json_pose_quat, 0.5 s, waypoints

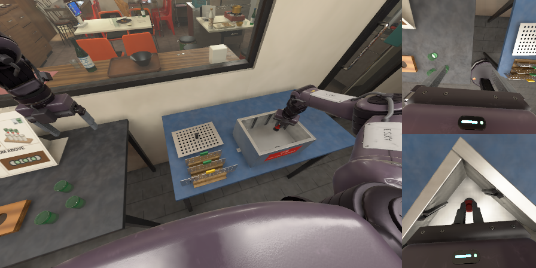R 531 -615 93, 19 -18 -97, -68 -73 0, 14. L 514 328 362, 0 0 -100, 0 -100 0, 110. Base. Camera 128 -20 720, 58 -15 -80, -24 -97 0
{"right": {"position": [0.531, -0.615, 0.093], "rotation": [0.047, 0.922, -0.363, 0.122], "gripper": 0.014}, "left": {"position": [0.514, 0.328, 0.362], "rotation": [0.001, -1.000, 0.000, 0.001], "gripper": 0.110}, "base": [0.000, 0.000, 0.000]}

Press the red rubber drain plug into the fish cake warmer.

{"right": {"position": [0.532, -0.616, 0.086], "gripper": 0.000}, "left": {"rotation": [0.000, -1.000, 0.000, 0.000]}}
